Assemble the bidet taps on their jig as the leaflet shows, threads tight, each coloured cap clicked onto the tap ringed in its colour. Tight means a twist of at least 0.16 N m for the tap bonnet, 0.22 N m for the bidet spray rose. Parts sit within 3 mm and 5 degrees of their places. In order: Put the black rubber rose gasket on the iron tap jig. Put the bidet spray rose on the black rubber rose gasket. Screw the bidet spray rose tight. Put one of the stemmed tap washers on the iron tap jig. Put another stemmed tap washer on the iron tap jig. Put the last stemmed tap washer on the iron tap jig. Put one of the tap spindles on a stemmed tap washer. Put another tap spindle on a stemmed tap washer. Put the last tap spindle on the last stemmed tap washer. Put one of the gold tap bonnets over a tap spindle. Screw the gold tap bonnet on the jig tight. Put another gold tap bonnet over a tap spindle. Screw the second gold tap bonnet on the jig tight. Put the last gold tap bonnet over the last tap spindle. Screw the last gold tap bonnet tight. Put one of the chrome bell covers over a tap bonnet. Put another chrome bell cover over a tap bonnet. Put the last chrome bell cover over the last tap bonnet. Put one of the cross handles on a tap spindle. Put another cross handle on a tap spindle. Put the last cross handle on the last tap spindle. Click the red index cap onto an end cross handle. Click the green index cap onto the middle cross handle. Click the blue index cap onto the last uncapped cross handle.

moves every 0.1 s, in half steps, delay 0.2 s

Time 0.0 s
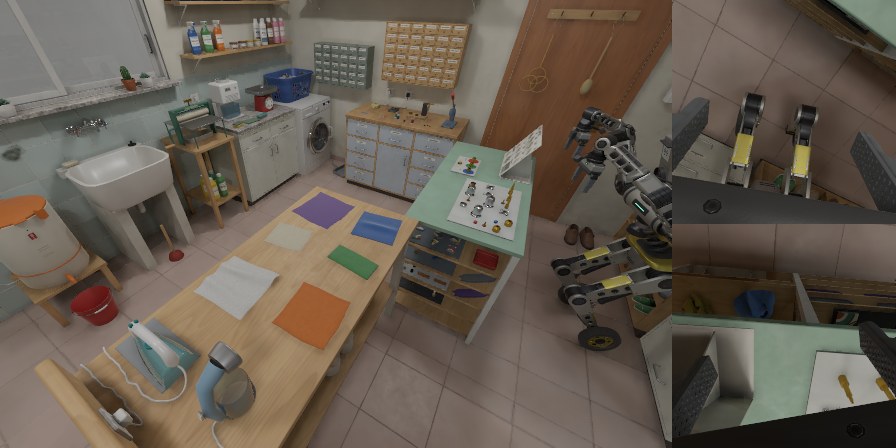C538 R834668630500600500477500403110e899642639 L799676553500600500523500597110e832654498

hold
E491500
E468500
E436501
E403501
E378502
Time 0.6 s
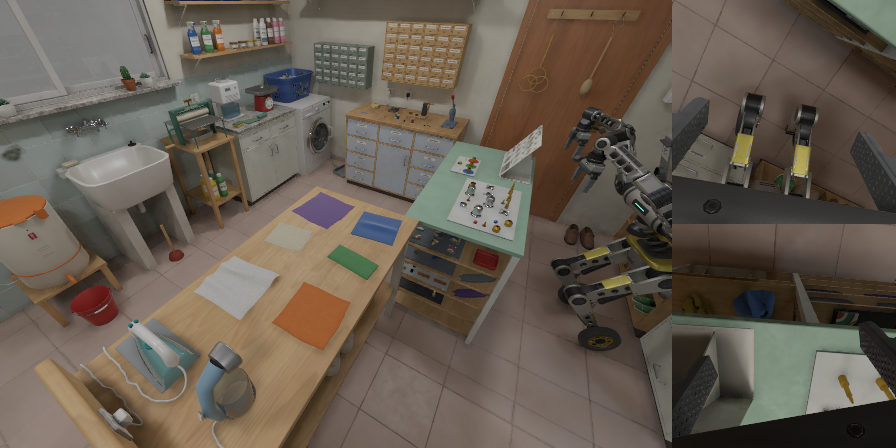C538 R834668630500600500477500403110e899642639 L799676553500600500523500597110e832654498

E365502
E367502
E382501
E410501
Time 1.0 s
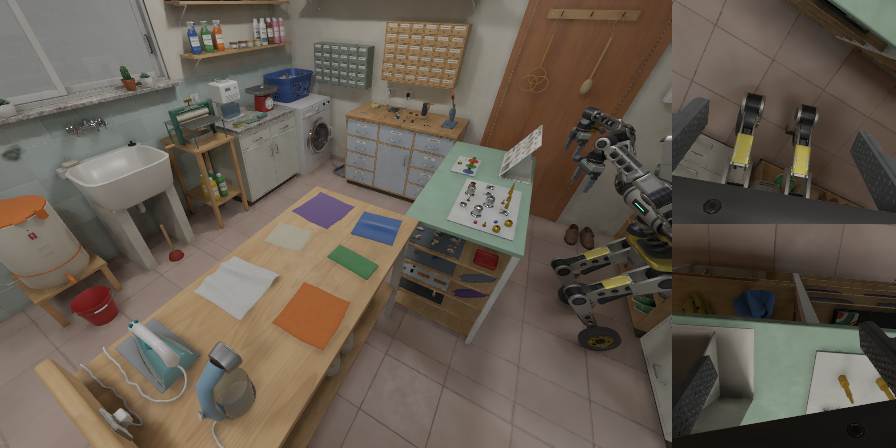C538 R834668630500600500477500403110e899642639 L799676553500600500523500597110e832654498

E446500
hold
hold
hold
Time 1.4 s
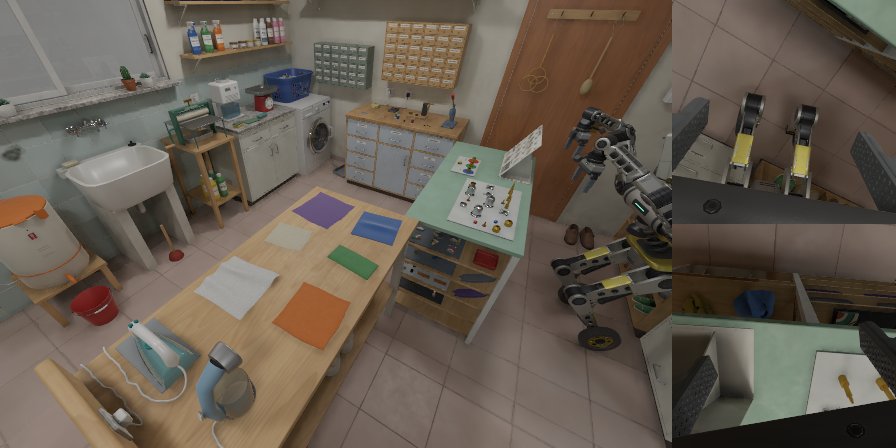C538 R834668630500600500477500403110e899642639 L799676553500600500523500597110e832654498

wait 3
E501500
E512500
E532500
E558500
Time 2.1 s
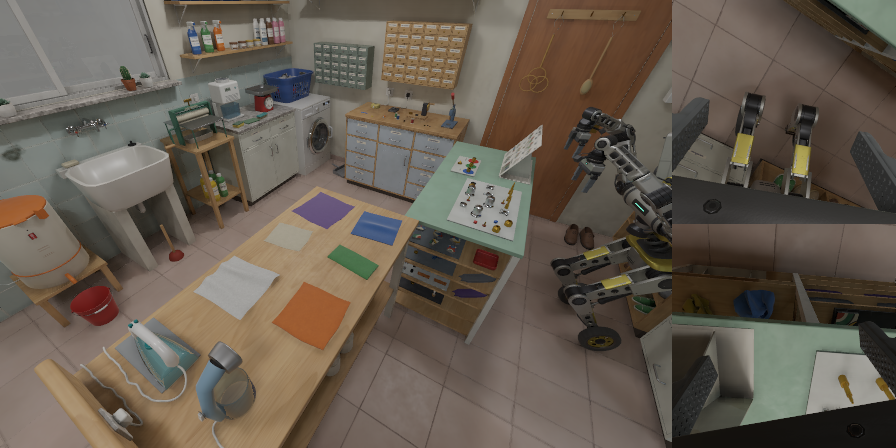C538 R834668630500600500477500403110e899642639 L799676553500600500523500597110e832654498

E586500
E611500
E633500
E651500
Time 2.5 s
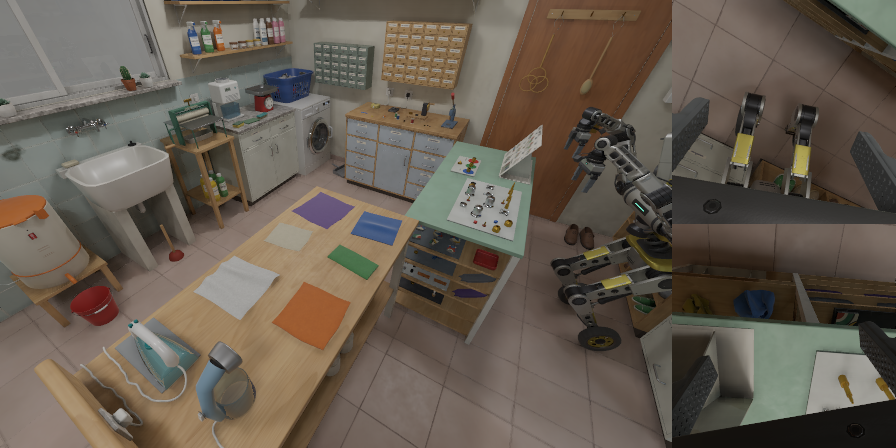C538 R834668630500600500477500403110e899642639 L799676553500600500523500597110e832654498

E663500
E670500
E670500
E665500
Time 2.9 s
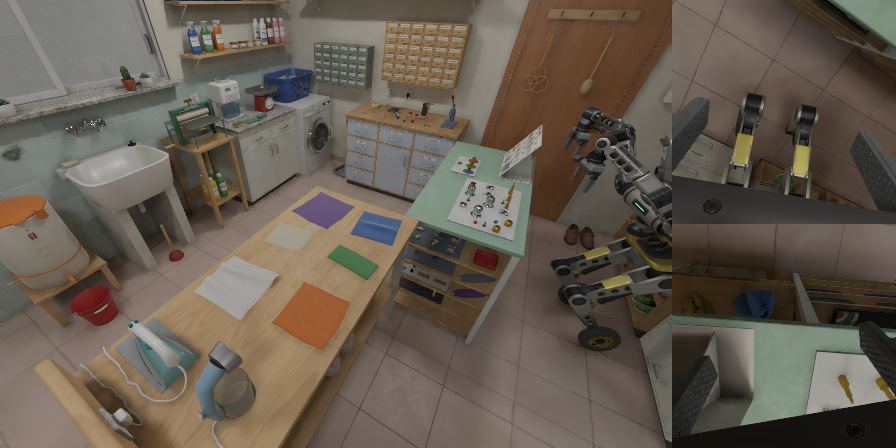C538 R834668630500600500477500403110e899642639 L799676553500600500523500597110e832654498

E653500
E637500
E615500
E589500
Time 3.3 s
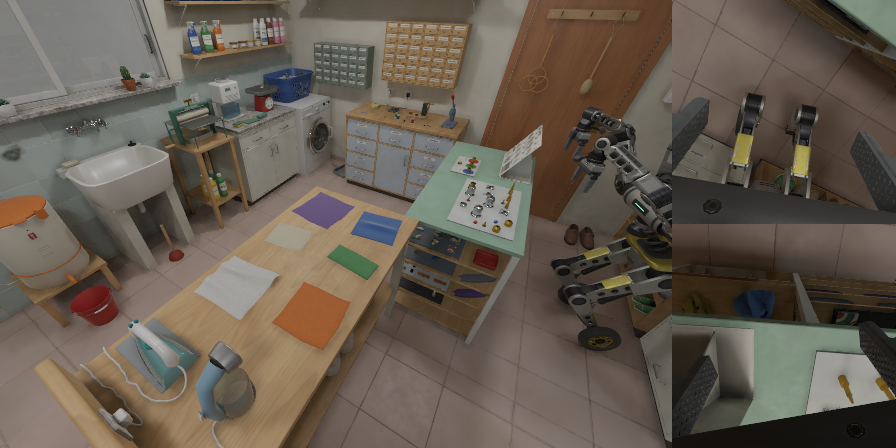C538 R834668630500600500477500403110e899642639 L799676553500600500523500597110e832654498

E560500
hold
hold
hold
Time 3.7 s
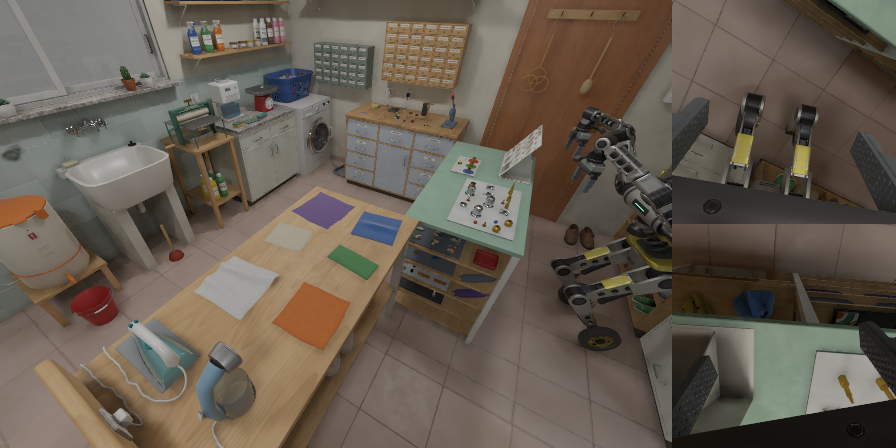C538 R834668630500600500477500403110e899642639 L799676553500600500523500597110e832654498

hold
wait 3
E496500
E477501
E446503
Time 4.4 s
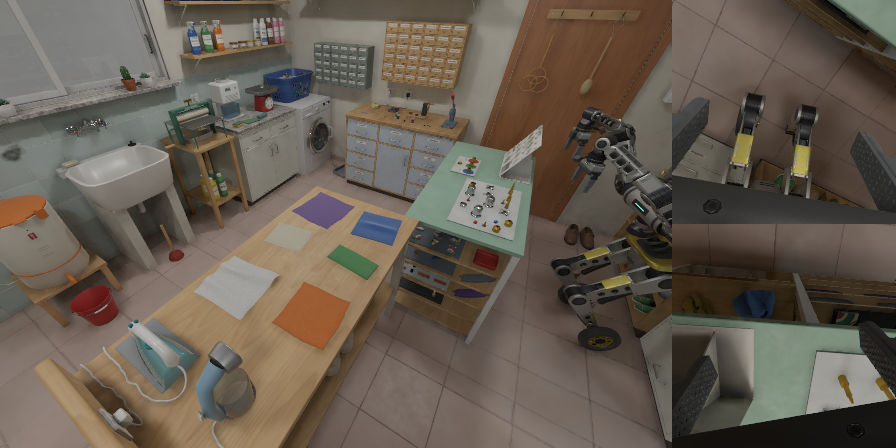C538 R834668630500600500477500403110e899642639 L799676553500600500523500597110e832654498

E412505
E384506
E367507
E364507
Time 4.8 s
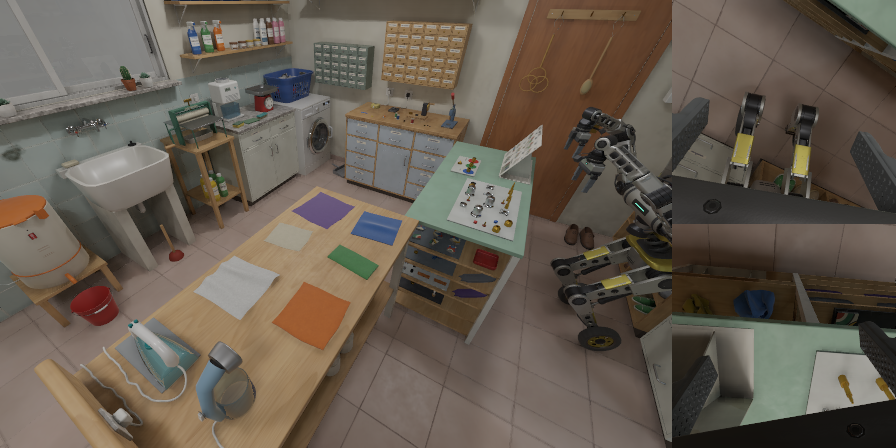C538 R834668630500600500477500403110e899642639 L799676553500600500523500597110e832654498

E375506
E398505
E432503
hold
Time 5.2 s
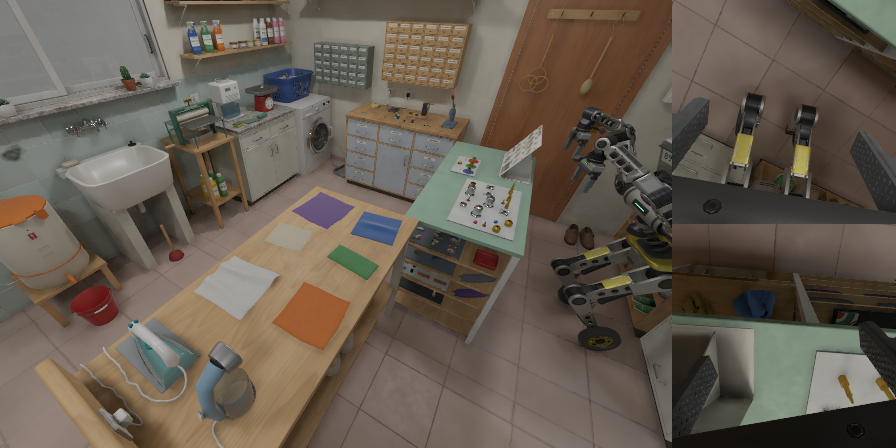C538 R834668630500600500477500403110e899642639 L799676553500600500523500597110e832654498

hold
hold
hold
hold
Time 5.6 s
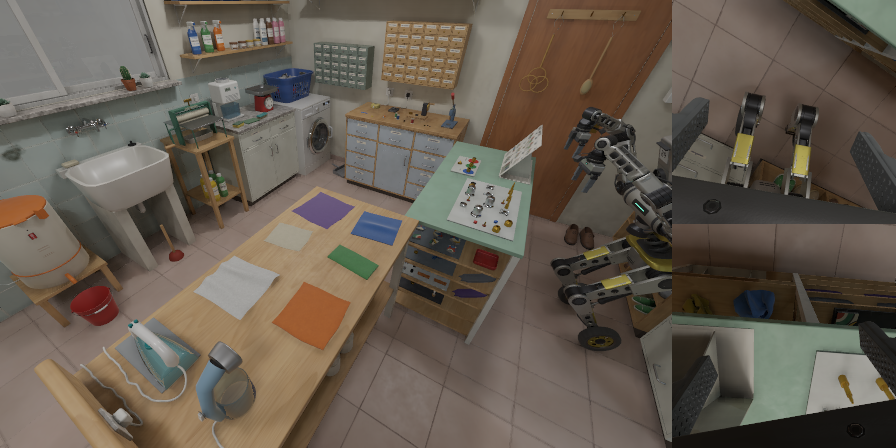C538 R834668630500600500477500403110e899642639 L799676553500600500523500597110e832654498

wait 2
B500500502
B500500509
B500500518
B500500527
R499500498 L499500498 B500500535
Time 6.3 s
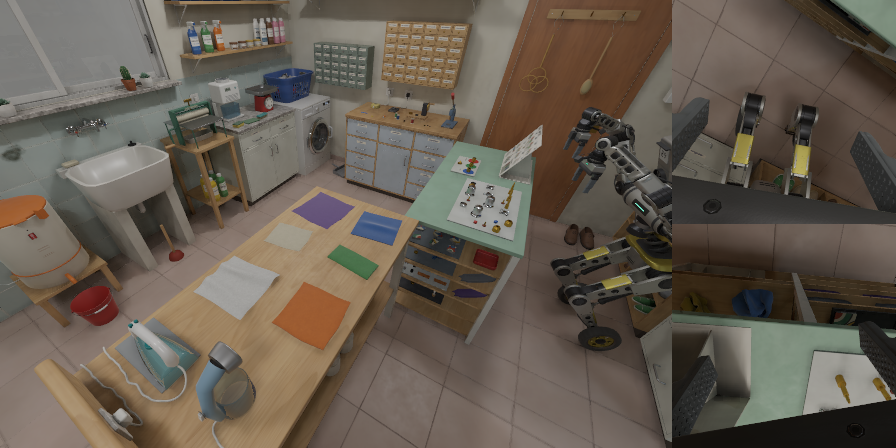C538 R832668629500600500479500402110e898642639 L799676551500600500521500598110e833654497

B500500544
B500500551
R498500499 L499500498 B500500558
B500500563
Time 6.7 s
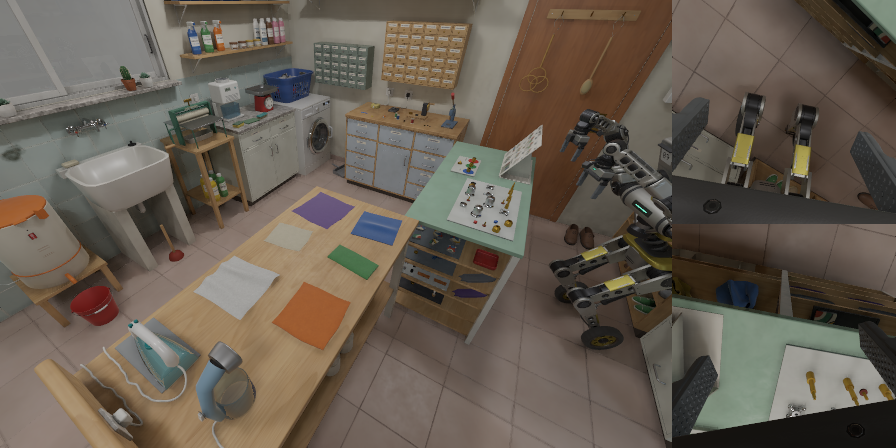C538 R821668616500600500493500400110e884642636 L798676535500600500507500600110e840654486

B500500569
B500500573
B500500577
B500500579
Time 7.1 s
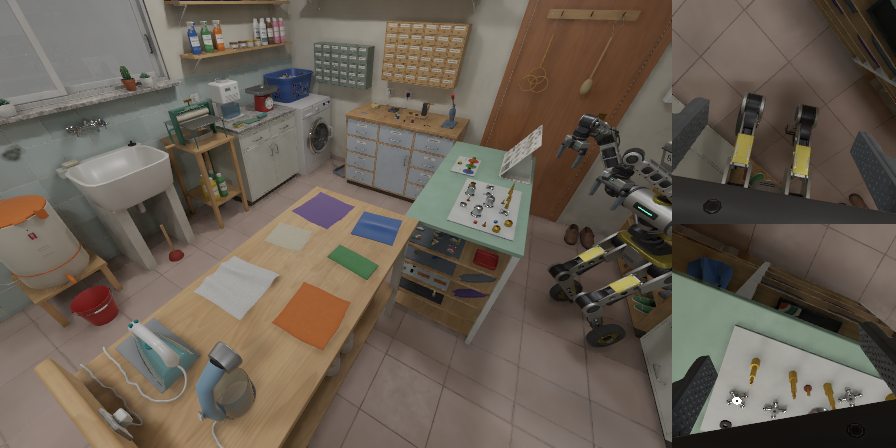C538 R806668595500600500514500401110e864642627 L802676511500600500486500599110e853654471

B500500580
B500500581
B500500580
B500500579
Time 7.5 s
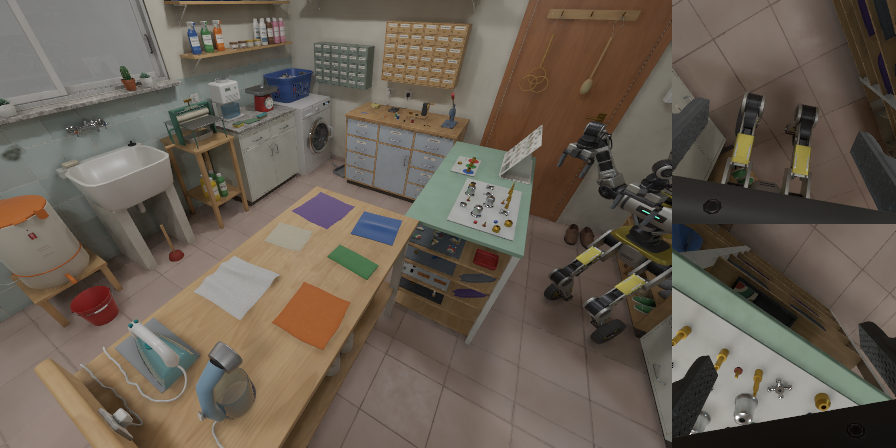C538 R796668568500600500537500407110e844642612 L812676485500600500463500593110e871654459

L502500501 B500500576
B500500573
B500500568
B500500563
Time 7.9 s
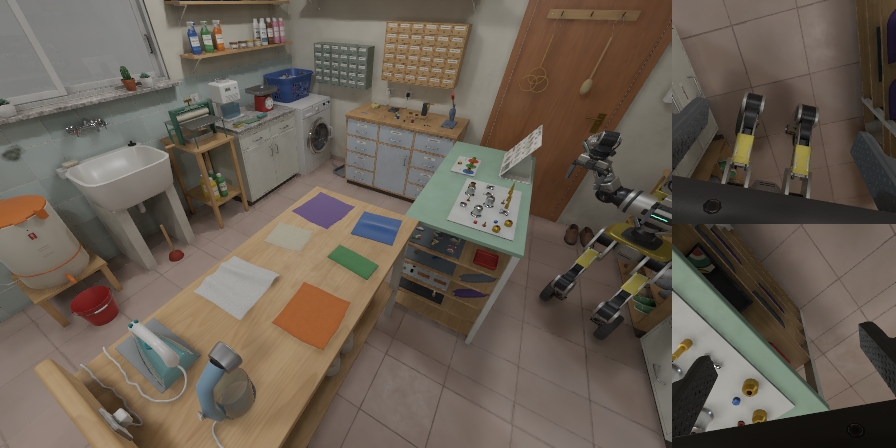C538 R793668539500600500558500418110e829642594 L828676462500600500442500582110e891654451

B500500557
B500500550
B500500542
L499500502 B500500534
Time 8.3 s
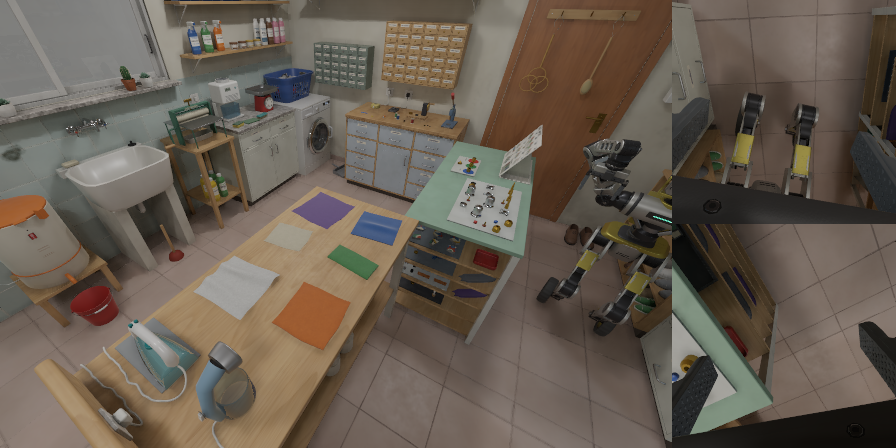C538 R795668518500600500571500430110e821642579 L843676449500600500429500570110e907654448

R500500503 B500500526
B500500517
L497500500 B500500508
R499500501 B502500502
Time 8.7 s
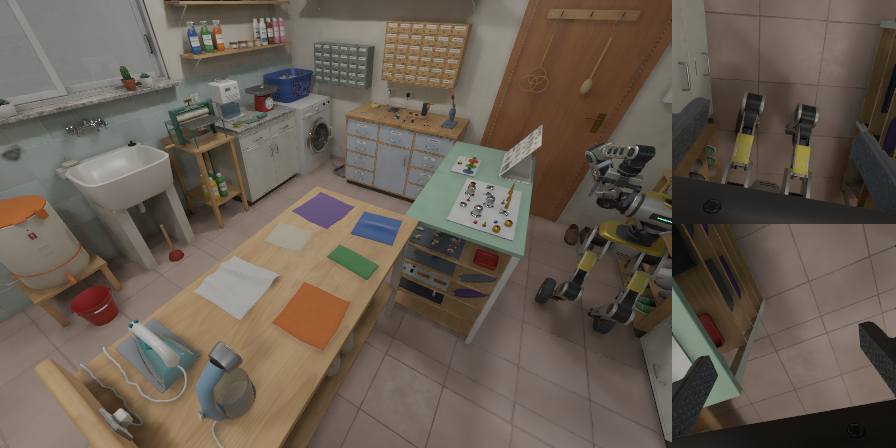C538 R797668508500600500577500436110e818642571 L851676443500600500423500564110e915654448

B507500500
B514500500
B521500500
B527500500
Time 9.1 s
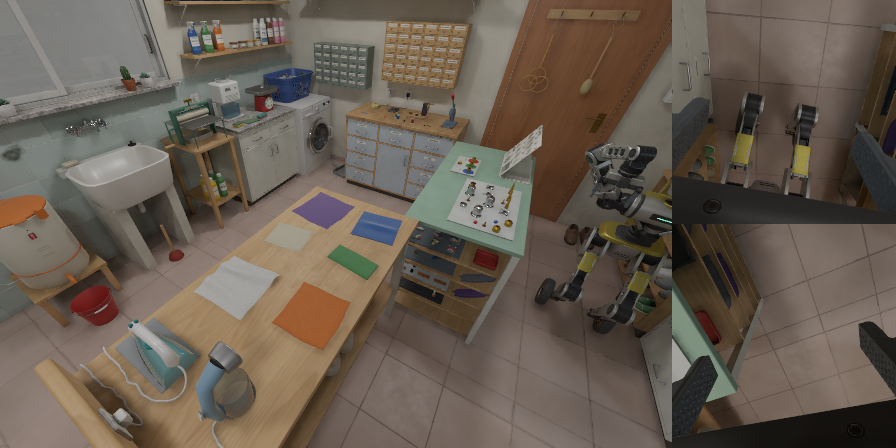C538 R795668506500600500577500436110e816642569 L849676441500600500423500564110e913654446

B533500500
B539500500
B544500499
B549500499
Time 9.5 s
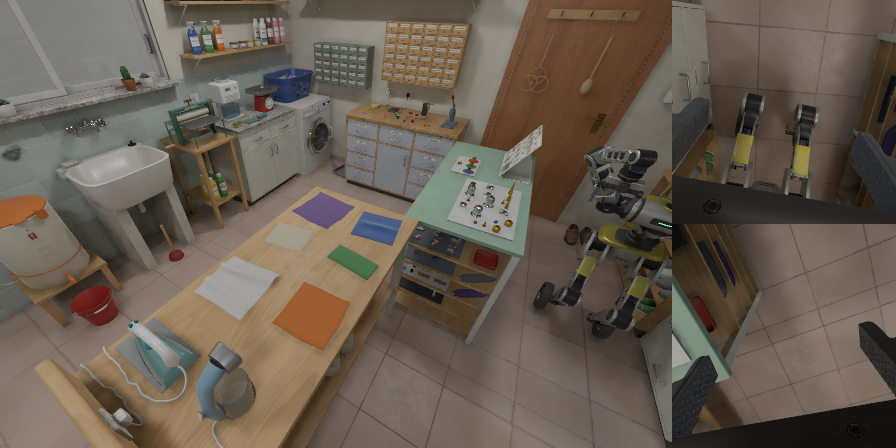C538 R788668497500600500577500436110e810642561 L842676432500600500423500564110e907654439

L500500500 B554500500
B558500500
B562500500
B565500500
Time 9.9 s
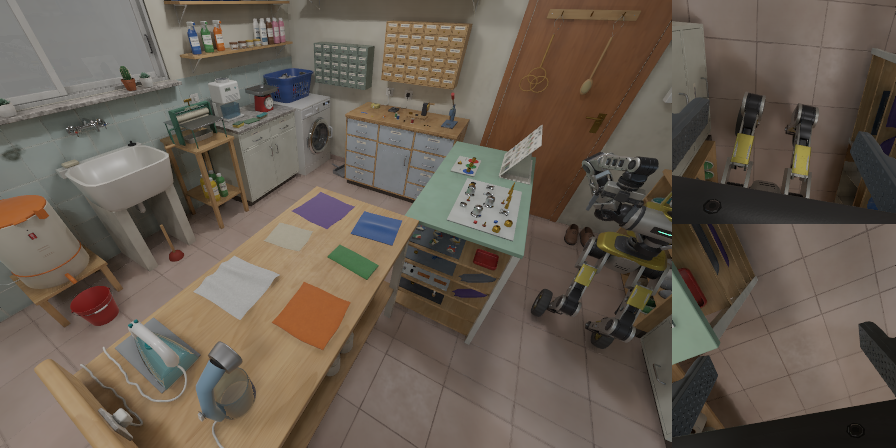C538 R773668480500600500577500436110e796642545 L827676415500600500423500564110e893654422

B567500500
B569500499
B571500499
B572500500
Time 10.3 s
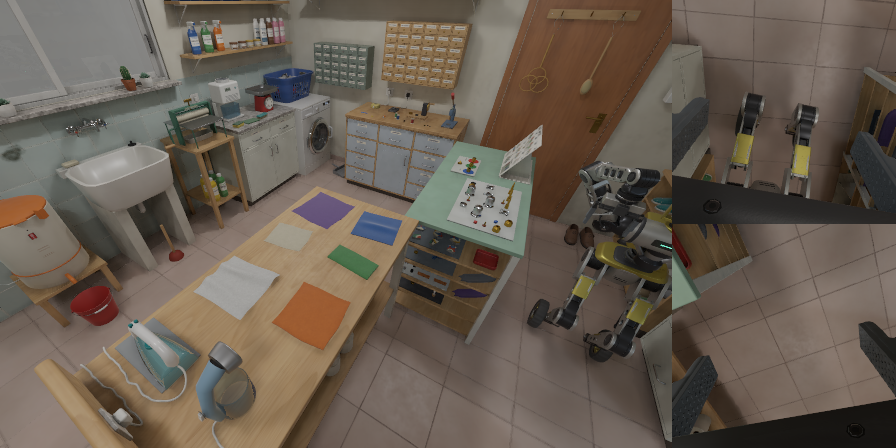C538 R752668455500600500577500436110e773642517 L806676389500600500423500564110e870654394

B572500500
B572500500
B571500500
B569500500
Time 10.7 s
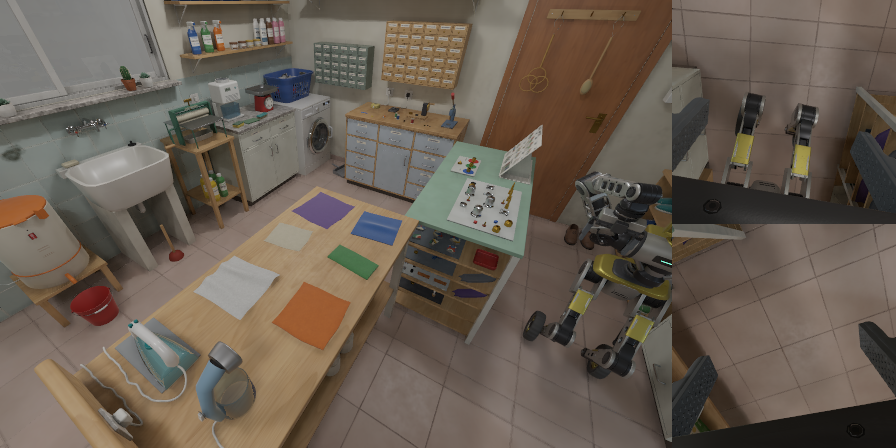C538 R732668430500600500577500436110e753642493 L786676365500600500423500564110e850654370

B567500499
B565500499
B561500500
B557500500
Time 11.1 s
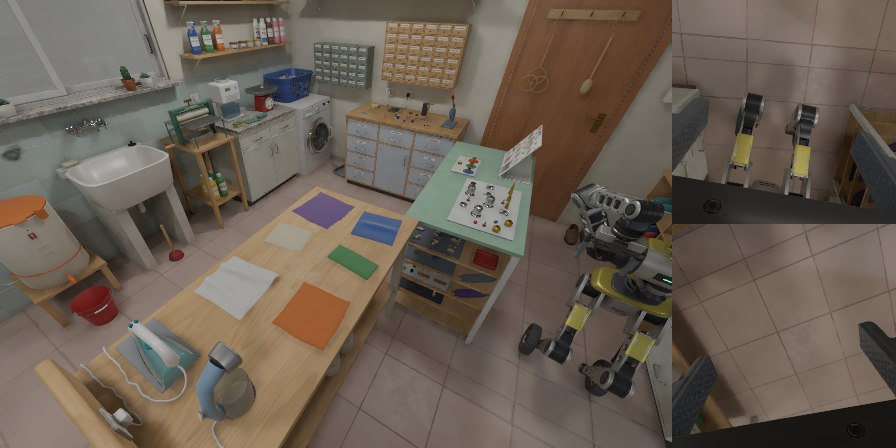C538 R713668407500600500577500436110e734642470 L766676342500600500423500564110e830654347

B553500500
B549500500
B544500500
B538500499
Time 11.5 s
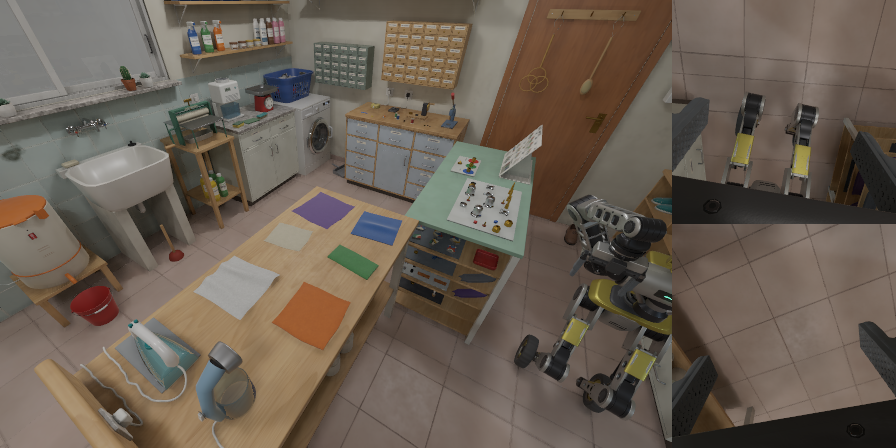C538 R698668389500600500577500436110e719642452 L751676323500600500423500564110e815654329

B532500500
B525500500
B519500500
B513500500
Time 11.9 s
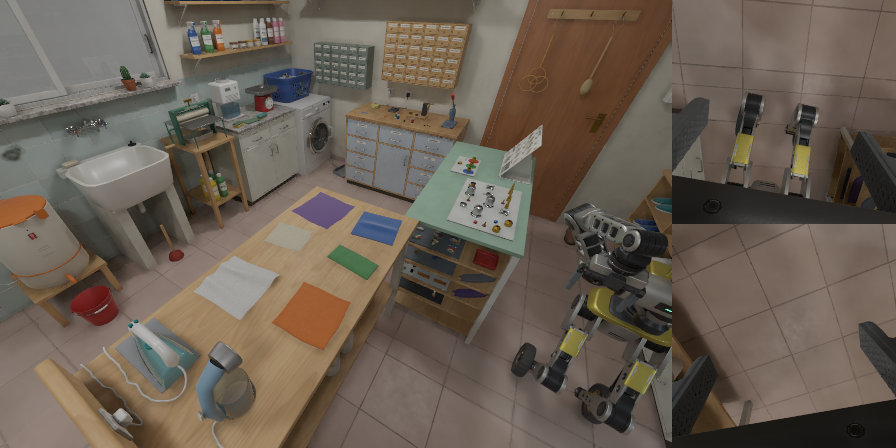C538 R688668378500600500577500436110e710642440 L742676312500600500423500564110e806654317

B507500500
hold
hold
hold
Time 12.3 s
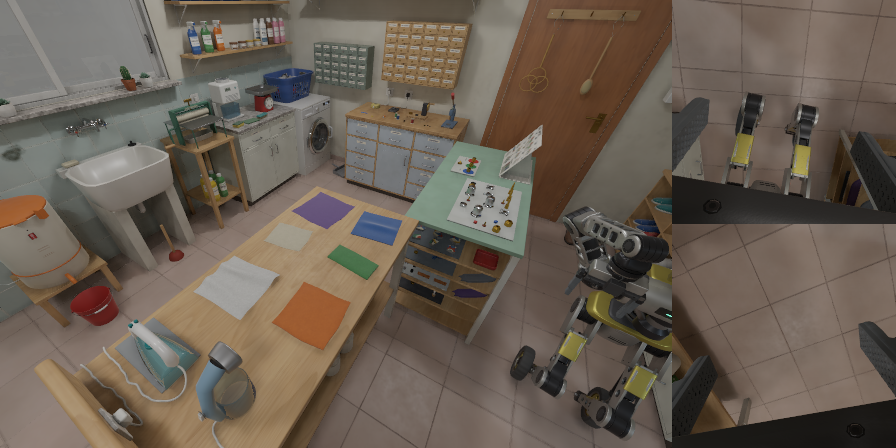C538 R686668375500600500577500436110e707642438 L740676310500600500423500564110e804654315

hold
hold
E490500
E465500
E434500
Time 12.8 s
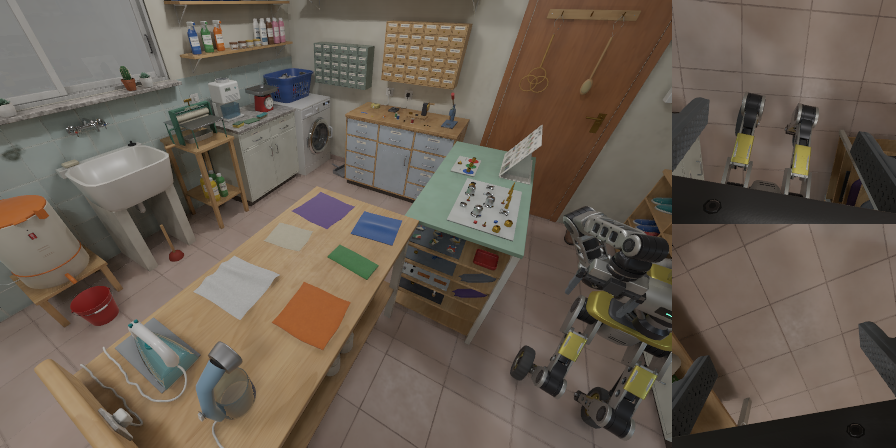C538 R686668375500600500577500436110e707642438 L740676310500600500423500564110e804654315

E413500
E413500
E435500
hold
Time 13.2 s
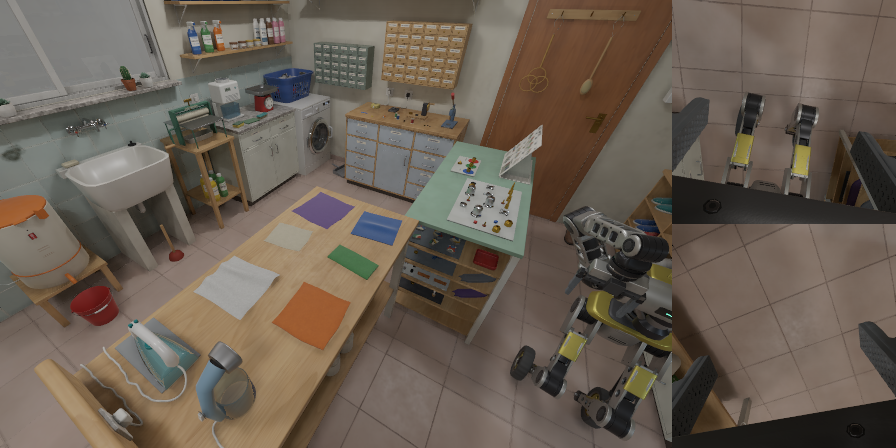C538 R686668375500600500577500436110e707642438 L740676310500600500423500564110e804654315

hold
hold
hold
hold
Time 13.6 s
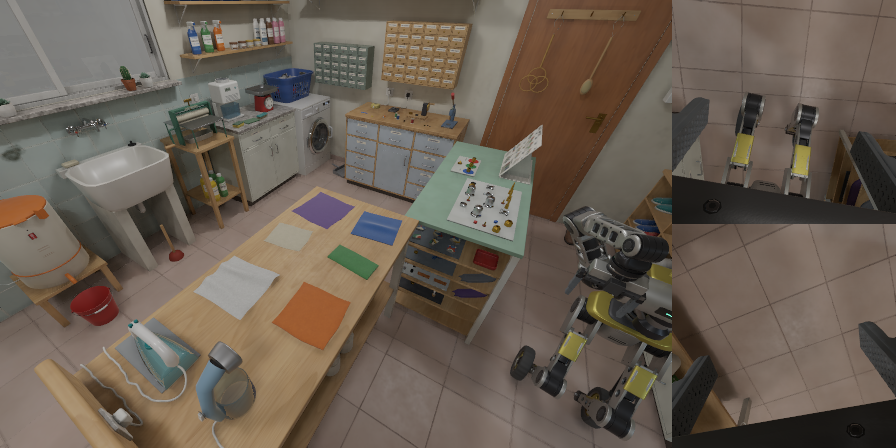C538 R686668375500600500577500436110e707642438 L740676310500600500423500564110e804654315

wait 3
B503500500
B508500500
B512500500
B516500500
B520500500
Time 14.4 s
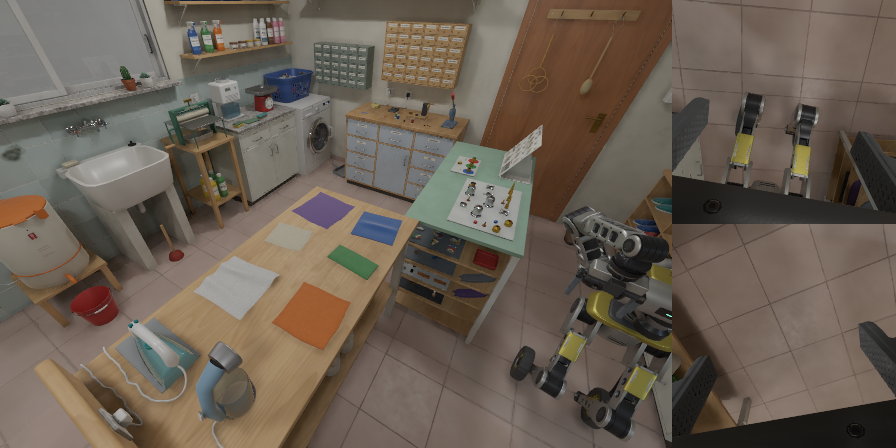C538 R685668374500600500577500436110e706642437 L739676309500600500423500564110e803654314

B523500500
B526500499
B530500499
B534500500
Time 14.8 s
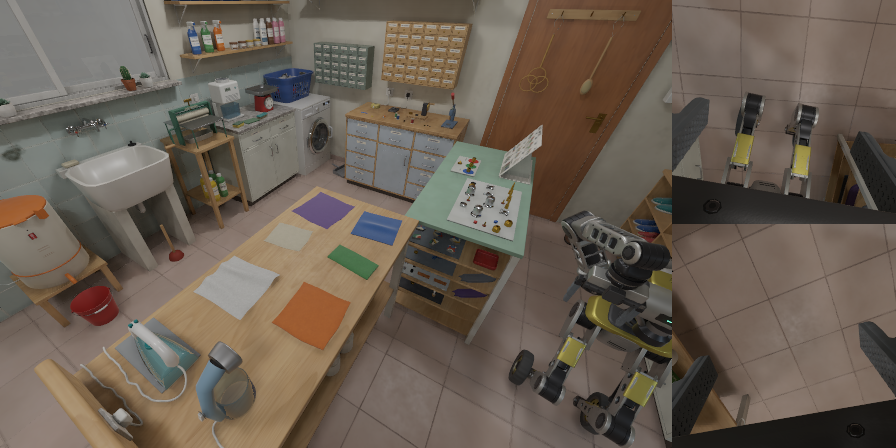C538 R679668367500600500577500436110e699642428 L732676301500600500423500564110e795654305

B537500500
B541500500
B544500500
B547500499
